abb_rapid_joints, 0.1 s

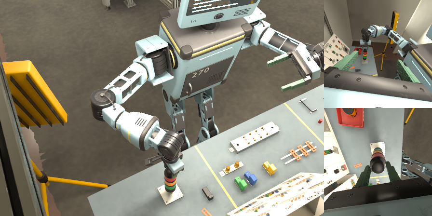R joints 121 66 -105 100 -82 91 117, 450 -398 238, 0 0 -100, -99 -11 0, 44. L joints 101 20 -37 77 -55 86 -33, 442 25 572, -25 -91 -34, -96 27 -1, 110. Torso joints 500. Base. Camera 918 -649 1376, -54 25 -80, 45 89 -2
T_ROB_R: MoveAbsJ [120.7,65.6,-105.1,99.9,-81.8,90.7,116.9], vmax, fine, tool0;
T_ROB_R: g_MoveTo 44.0;
T_ROB_L: MoveAbsJ [101.2,19.9,-37.4,77.4,-55.4,85.8,-32.8], vmax, fine, tool0;
T_ROB_L: g_MoveTo 110.0;
Set_torso [499.9];
Set_base [0.0,0.0,0.0];

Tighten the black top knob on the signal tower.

T_ROB_R: MoveAbsJ [121.6,65.5,-105.9,99.9,-81.5,90.6,89.9], vmax, fine, tool0;
T_ROB_L: MoveAbsJ [101.4,19.9,-37.4,77.4,-55.4,85.8,-32.7], vmax, fine, tool0;
Set_base [-0.2,-0.2,0.0];
